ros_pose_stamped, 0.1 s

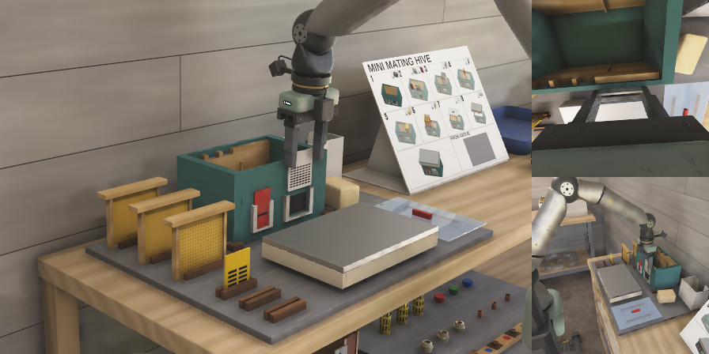R 60 -565 150, 0 -5 -100, -100 -1 0, 63. Base. Camera 1129 364 554, -69 -66 -30, -70 72 3
pose: {position: {x: 0.0596, y: -0.5653, z: 0.1501}, orientation: {x: 0.709, y: -0.705, z: 0.018, w: 0.020}}
gripper: {position: 0.0631}
base: {forward: 0.0000, left: 0.0000, turn_left: 0.000}

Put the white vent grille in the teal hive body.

pose: {position: {x: 0.0603, y: -0.5673, z: 0.1391}, orientation: {x: 0.709, y: -0.705, z: 0.018, w: 0.020}}
gripper: {position: 0.0580}
